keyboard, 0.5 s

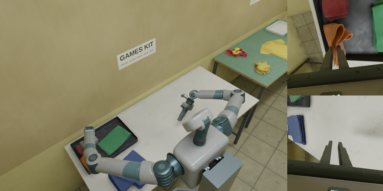R 232 1478 1201, -46 81 -37, 63 59 50, 20. L -529 1513 890, -19 96 -22, 76 29 59, 15. Base. Camera 1625, -4 70 72, 100 6 0

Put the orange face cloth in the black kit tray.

L> d7 f17 w19 k5 q1 j3 x4
